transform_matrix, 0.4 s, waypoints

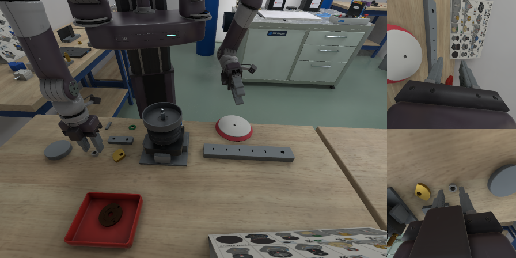R 371 -267 38, 0 1 -100, -35 -94 -1, 37. L 386 253 153, 93 -15 -33, 29 -24 93, 40. Base. Camera 851 -71 499, -69 23 -68, 30 95 2
right matrix: 0.938 -0.346 0.004 0.371 -0.346 -0.938 0.005 -0.267 0.002 -0.006 -1.000 0.038; gripper: 0.037
left matrix: 0.221 0.293 0.930 0.386 0.959 -0.239 -0.152 0.253 0.178 0.926 -0.334 0.153; gripper: 0.040
base: 0.000 0.000 0.000

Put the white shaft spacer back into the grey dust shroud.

right matrix: 0.938 -0.346 0.003 0.371 -0.346 -0.938 0.005 -0.266 0.001 -0.006 -1.000 0.038
left matrix: 0.325 0.024 0.945 0.288 0.945 -0.030 -0.324 0.299 0.020 0.999 -0.032 0.034
